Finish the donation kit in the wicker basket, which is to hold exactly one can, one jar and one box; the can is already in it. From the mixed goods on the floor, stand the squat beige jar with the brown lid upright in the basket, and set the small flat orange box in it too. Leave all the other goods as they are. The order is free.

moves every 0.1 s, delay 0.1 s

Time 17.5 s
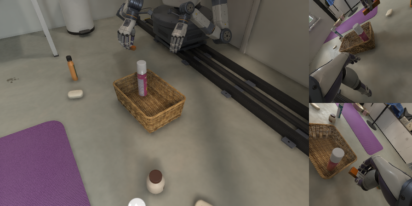C543 R467641516500600500451500413017t515530624i521562625m504561625r487560622l472558609e451628608 L532659548500600500544500590096t515512623i521394624m504394625r487393622l472396602e610658581

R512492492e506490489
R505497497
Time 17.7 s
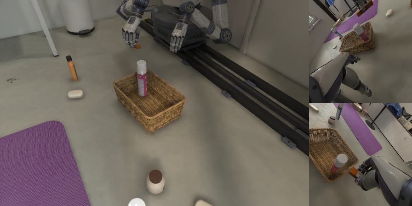C543 R473637513500600500448500415017t515530624i521562625m504561625r487559622l472558609e452623603 L532658548500600500544500590096t515512623i521394624m504394625r487393622l472396602e610658581

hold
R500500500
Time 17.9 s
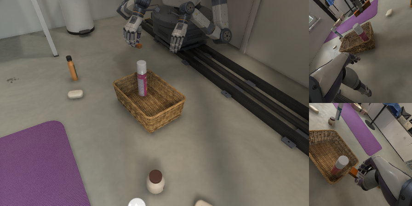C543 R474636512500600500448500415017t515530624i521562625m504561625r487559622l472558609e453622602 L532659548500600500544500590096t515512623i521394624m504394625r487393622l472396602e610658581

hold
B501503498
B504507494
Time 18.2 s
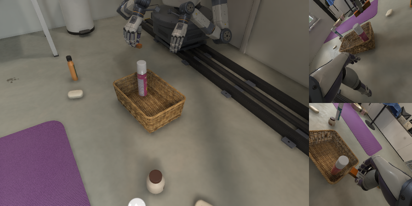C543 R474636512500600500448500415017t515530624i521562625m504561625r487559622l472558609e453622602 L532659548500600500544500590096t515512623i521394624m504394625r487393622l472396602e610658581

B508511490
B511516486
